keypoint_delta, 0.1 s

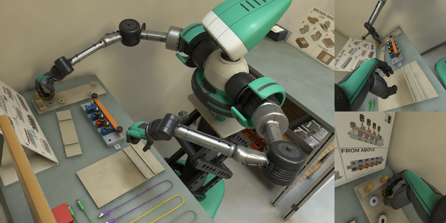R -408 914 985, 0 100 0, -91 0 41, 34, tips 15 22 125, 23 71 126, 7 71 126, -10 40 66, -21 39 60. L 33 789 650, -2 100 0, 72 1 -69, 34, tips 15 -23 124, 23 -71 125, 6 -71 125, -10 -40 66, -21 -39 60. Base. Camera 1801, 11 68 72, 99 -16 0

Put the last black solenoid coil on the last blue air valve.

R500500500494500503505499498t500505500i500495500m500496500r500500500l500500500 L500500500t500500500i500500500r500500500l499500499
